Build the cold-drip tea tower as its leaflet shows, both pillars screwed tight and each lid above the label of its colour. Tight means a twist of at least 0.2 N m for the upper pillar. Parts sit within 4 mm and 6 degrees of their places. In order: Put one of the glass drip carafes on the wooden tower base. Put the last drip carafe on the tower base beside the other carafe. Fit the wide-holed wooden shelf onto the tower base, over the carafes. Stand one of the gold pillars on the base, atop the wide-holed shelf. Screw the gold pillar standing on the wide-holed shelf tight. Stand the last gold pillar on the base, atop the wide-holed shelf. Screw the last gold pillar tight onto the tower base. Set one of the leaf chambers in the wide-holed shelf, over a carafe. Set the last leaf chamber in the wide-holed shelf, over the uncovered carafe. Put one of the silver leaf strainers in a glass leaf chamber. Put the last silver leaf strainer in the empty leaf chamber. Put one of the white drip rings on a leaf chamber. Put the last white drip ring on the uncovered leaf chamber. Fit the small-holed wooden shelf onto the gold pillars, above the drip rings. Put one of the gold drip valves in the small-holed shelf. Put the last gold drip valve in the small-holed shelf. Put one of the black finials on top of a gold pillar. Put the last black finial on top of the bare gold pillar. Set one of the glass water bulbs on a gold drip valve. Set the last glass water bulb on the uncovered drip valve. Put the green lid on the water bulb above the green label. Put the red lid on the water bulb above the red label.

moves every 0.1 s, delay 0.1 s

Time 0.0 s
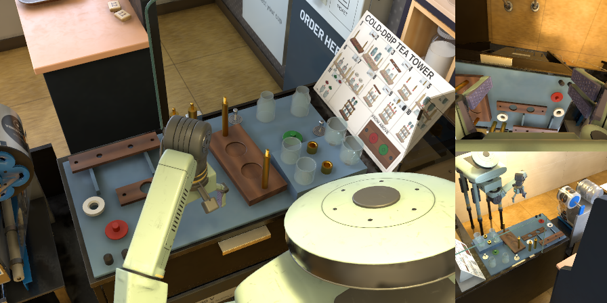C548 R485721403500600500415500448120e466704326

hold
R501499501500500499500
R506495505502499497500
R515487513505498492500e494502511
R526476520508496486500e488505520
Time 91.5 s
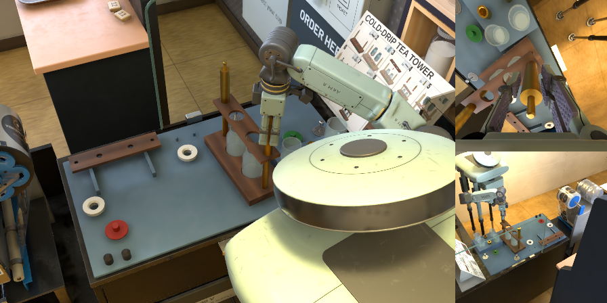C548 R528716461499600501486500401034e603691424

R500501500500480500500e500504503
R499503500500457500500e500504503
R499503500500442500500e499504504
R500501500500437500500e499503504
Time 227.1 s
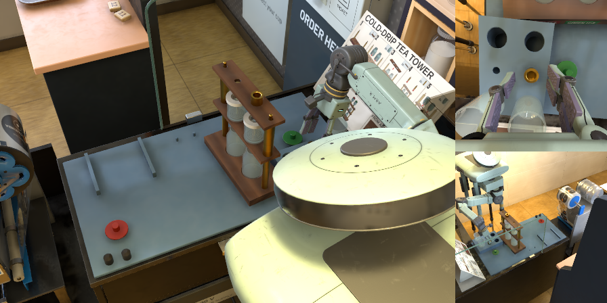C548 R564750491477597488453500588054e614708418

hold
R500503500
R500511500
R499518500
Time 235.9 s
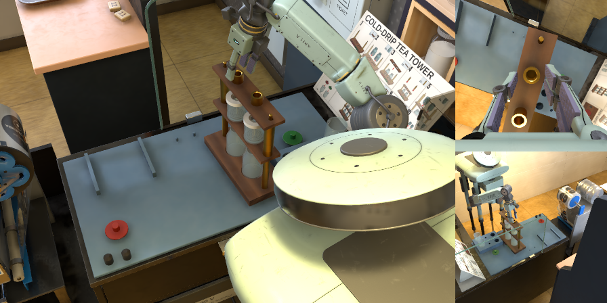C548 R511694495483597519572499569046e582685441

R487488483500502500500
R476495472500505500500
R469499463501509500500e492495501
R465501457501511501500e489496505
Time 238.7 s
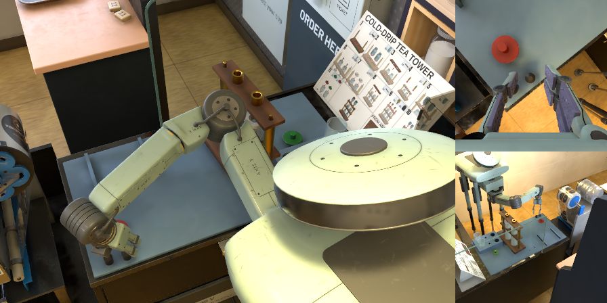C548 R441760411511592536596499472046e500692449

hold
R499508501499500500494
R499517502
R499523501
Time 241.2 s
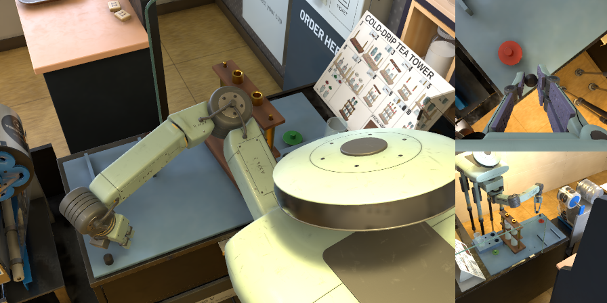C548 R440751413509593536596500474021e503688449

R495454531501495499500e517488500
R493459538501495500500
R492463543501494500500
R492467547501494500500
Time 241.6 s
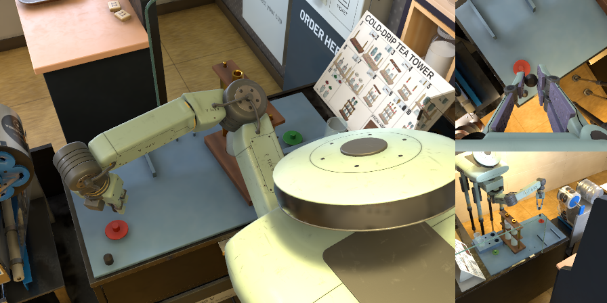C548 R438732425507593536598500480021e510684449

R491470548501494500500
R491470549501494500500
R492470549501494500500
R493470548501494500500
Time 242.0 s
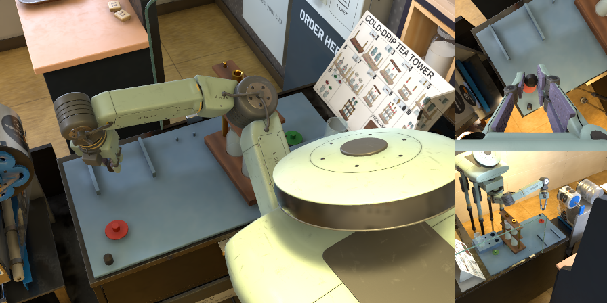C548 R435718444505593536599499489021e515682450

R495471548501494500500
R502472549501494501500
R510474548501495501500
R521476546501495500500e518499504
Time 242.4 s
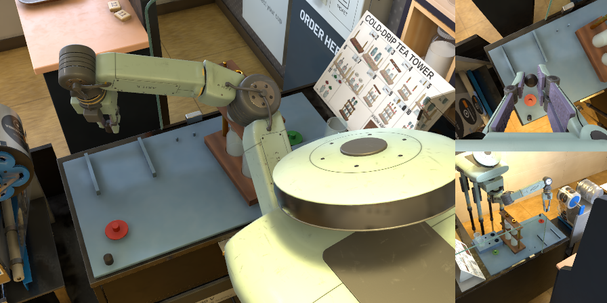C548 R433706464502593536600499498021e517680449

R530480540501494500500
R539484536501494500500
R545487531500494500500
R548490528500495500500
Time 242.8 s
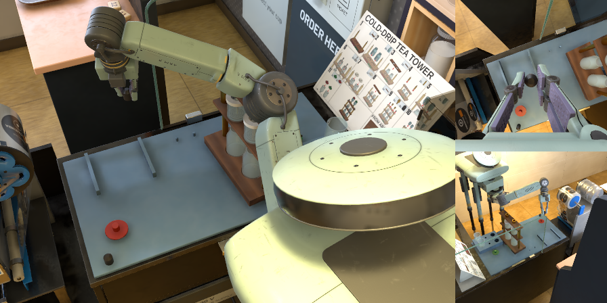C548 R445697481498593537600500506021e527680451

R549492526500495499500
R550492526500495499500
R550491525500494499500e538508501
R551491526500494500500
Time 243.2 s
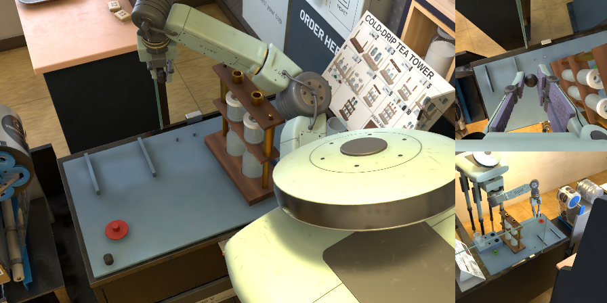C548 R466694492495593537599500514021e545681452

R550492526500495500500
R550492526500496499500
R549492525500497499500
R543497522
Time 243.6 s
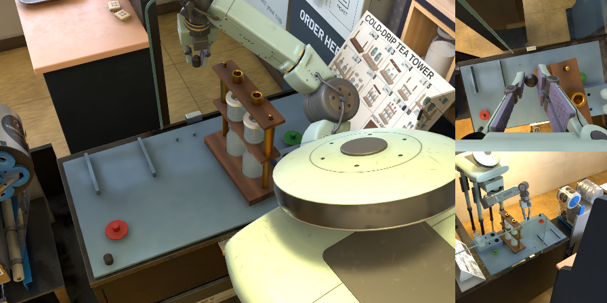C548 R487690503492593536598500522021e560684451

R535503518500499500500
R520509511
R508511504
R500509500
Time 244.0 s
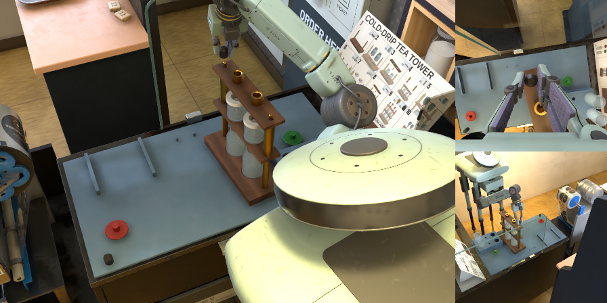C548 R501690510491593536597500524021e568687449

hold
hold
hold
R501501501
R501503501
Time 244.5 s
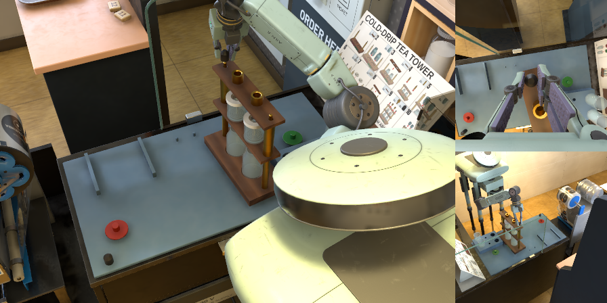C548 R501693510492593536597500523021e569688449

R502505501
R501506501
R500506501
R500506500
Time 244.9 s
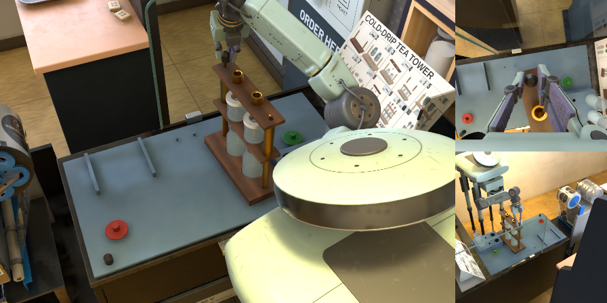C548 R502694510492593536597500523021e570689449

R500506500
R500506500
R500508500
R500499500
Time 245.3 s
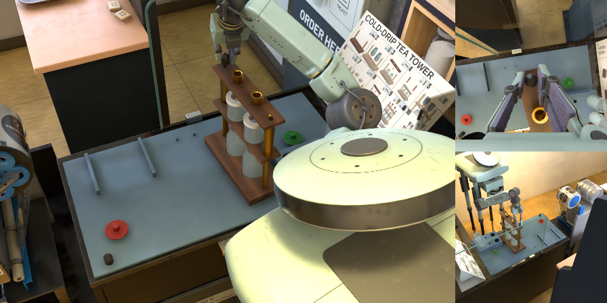C548 R502696510491593537597500523021e571690450

hold
hold
hold
hold
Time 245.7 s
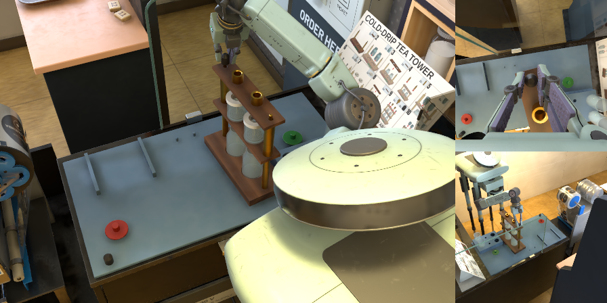C548 R502696510492593536597500523021e571689450

hold
R501499500
R501500500
R500502500
R500504500
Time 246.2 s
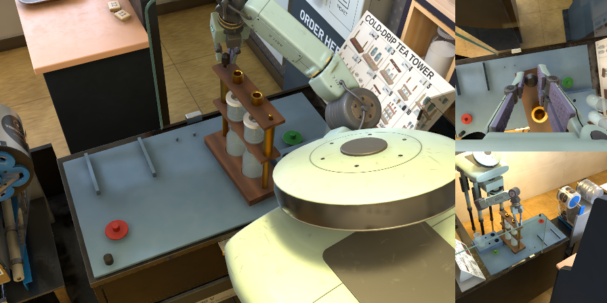C548 R502695510492593536597500523021e571689450

R500504500
R500505500
hold
R500504501
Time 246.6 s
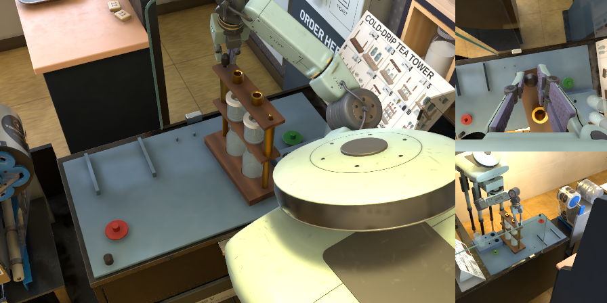C548 R502696510491593537597500523021e571690450

R501503501
hold
R501504500
R500504500
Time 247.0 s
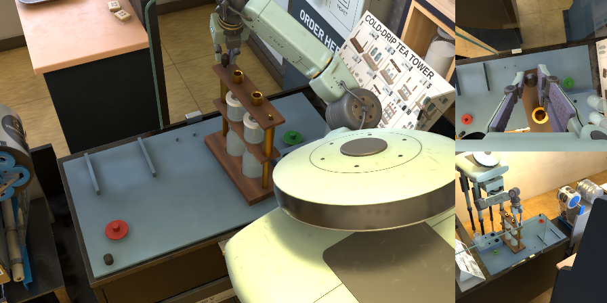C548 R502696510491593536597500524021e571690450

hold
R500503501
hold
R501504500
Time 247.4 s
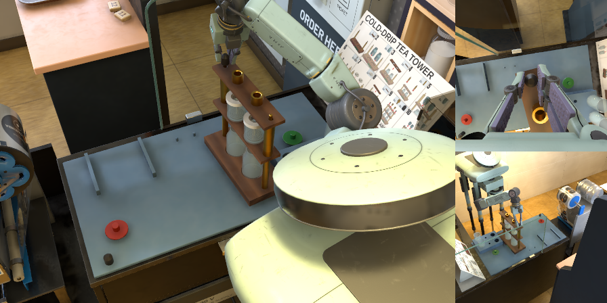C548 R502696510491593536597500524021e571690450

hold
R501501499
R501502499
R500503500
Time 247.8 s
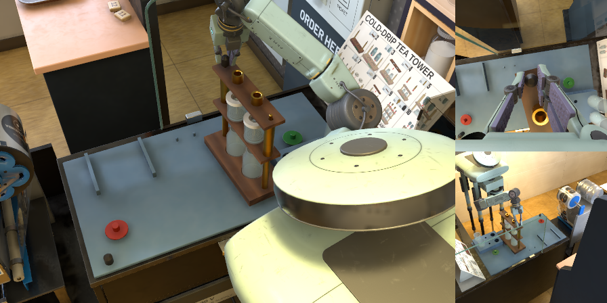C548 R502697510491593536597500524021e572690450

R500504500
R500504500
R500504500500500501500
R501505500
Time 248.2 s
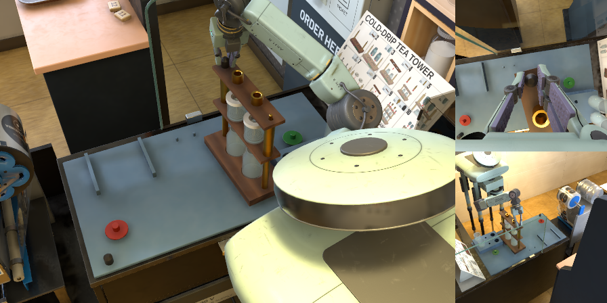C548 R502699510492593536597500523021e572691450

R500506500
R500507500
R500508501
hold
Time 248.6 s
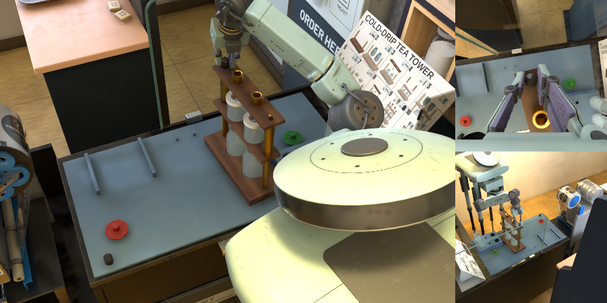C548 R502699510491592537597501523021e573692450

R500507501
R500506501500500499500
hold
R500506502
R500501501
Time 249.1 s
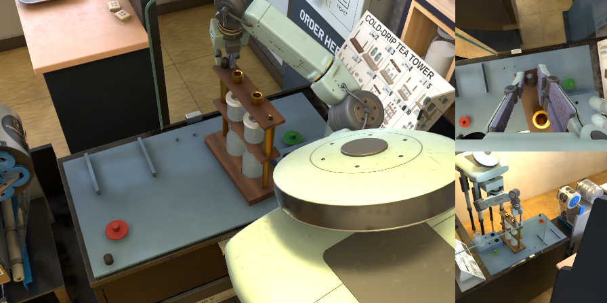C548 R502699510491592537597500523021e573691450

hold
R500501500500500500500
R500501500
hold
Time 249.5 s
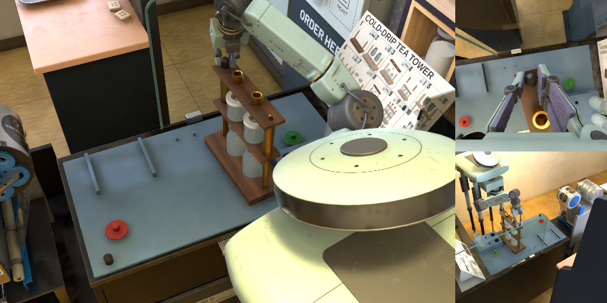C548 R502699510491592537597500523021e573691450

R500501500500500500525
hold
hold
hold
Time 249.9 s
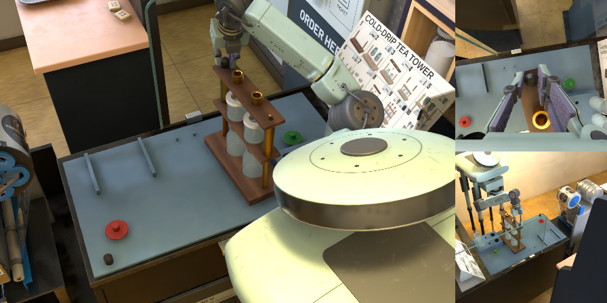C548 R502699510491592537597500523025e573691450

hold
hold
hold
hold
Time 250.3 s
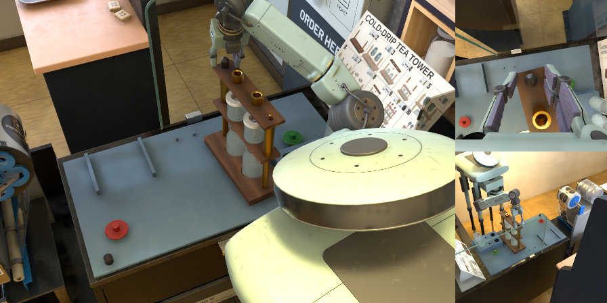C548 R502699510491592537597500523046e573691450

R500494500
R500486500
R498481498
R495480494
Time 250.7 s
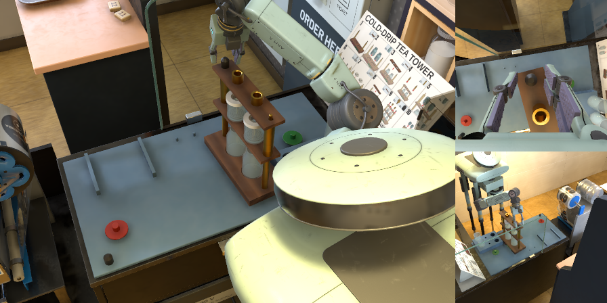C548 R502696510491592537597500523046e572690449

R489483484
R480490471
R473496461
R469499455
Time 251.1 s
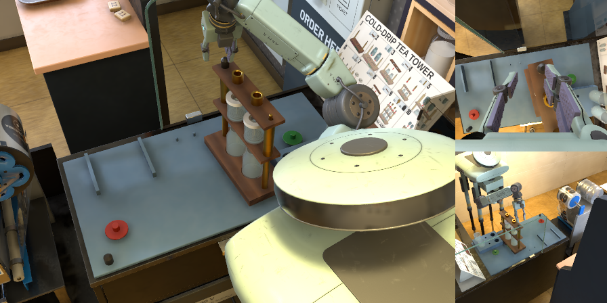C548 R496690502491592537597500523046e569685448

R468500453
R467500452e484492501
R467500452
R466500451
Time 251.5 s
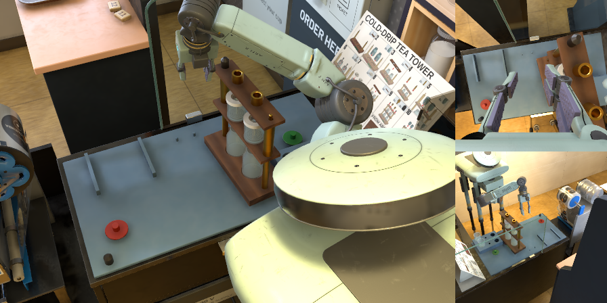C548 R482690483491592538597500523046e564681448

R467500452
R468500453
R467503452e471490499
R467506453e466496503
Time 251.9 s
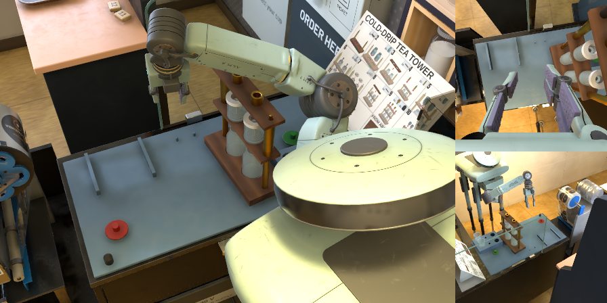C548 R468690463492592538597500523046e555675446

R468512454e465500505
R470519456e467502504
R472526458e469503503
R474532462
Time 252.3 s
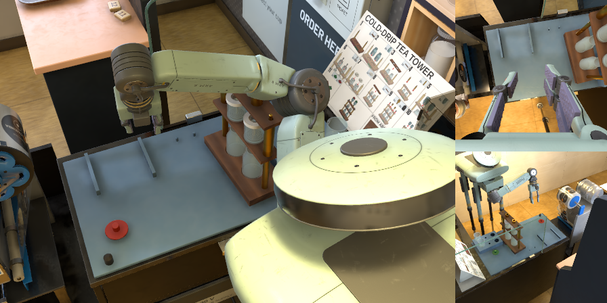C548 R455696444492592538597500523046e540674448

R476538465498499500500
R478543468e471513507
R479545470e466522511
R479545471e467519507
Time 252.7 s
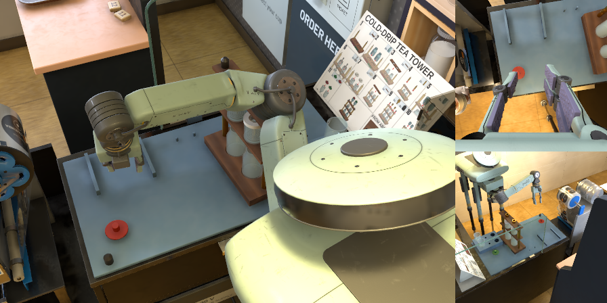C548 R445712430492593537597499523046e529676449

R480545470e469512501
R480546470e469510498
R481546472e469511497
R482548475e466522501
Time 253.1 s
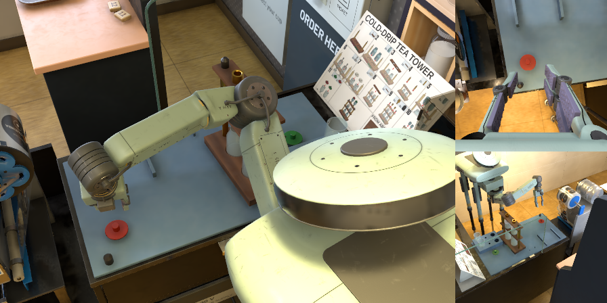C548 R436731418492593537597499523046e515682450

R485549478e466533504
R488552482e471533504
R492544488
R496533494
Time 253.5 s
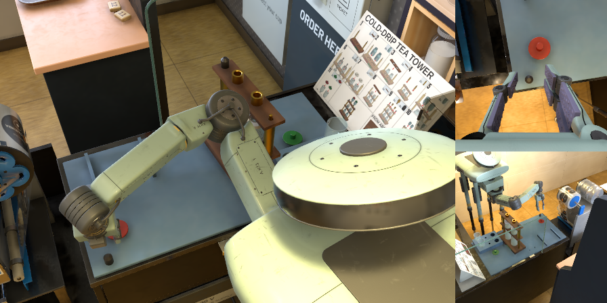C548 R431752409492593537597499523046e501693450

R499519498
R500508500
R500502500
hold
